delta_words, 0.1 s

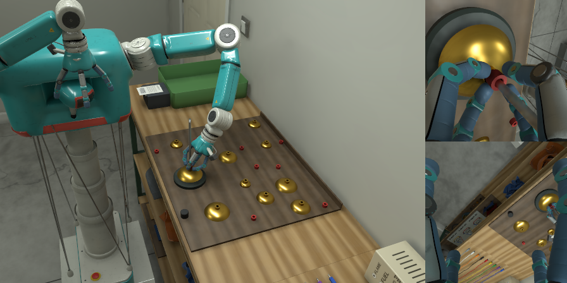R -341 543 953, 0 100 0, 94 0 34, 126, tips 0 -73 123, 72 0 123, 0 72 123, -72 0 123. L -49 925 1094, -47 86 -18, -32 -36 -88, 18, tips 0 17 124, 17 0 122, 0 -14 120, -18 0 123. Base. Camera 998, 2 60 80, 100 -3 0

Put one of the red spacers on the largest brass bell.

R right 0t500500500m500500500 L right 8 up 5 away 3 tipaway 0 open 24t500508500i509500500m500485503r493500500
